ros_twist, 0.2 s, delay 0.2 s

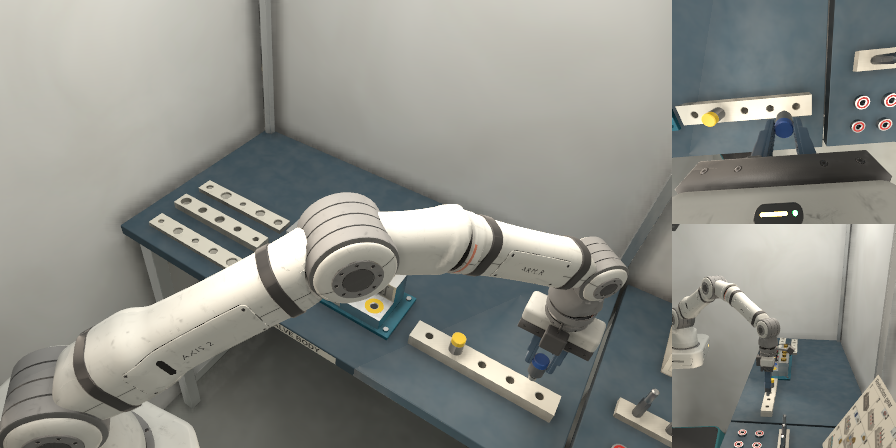R 503 -548 115, 1 0 -100, -16 -99 0, 25. Base. Camera -104 -415 850, 68 28 -67, 42 -90 5

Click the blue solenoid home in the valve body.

twist: {linear: {x: 0.028, y: 0.221, z: 0.015}, angular: {x: 0.00, y: 0.00, z: 0.00}}
gripper: {position: 0.000}
cmd_vel: {linear: {x: 0.000, y: 0.000}, angular: {z: 0.00}}
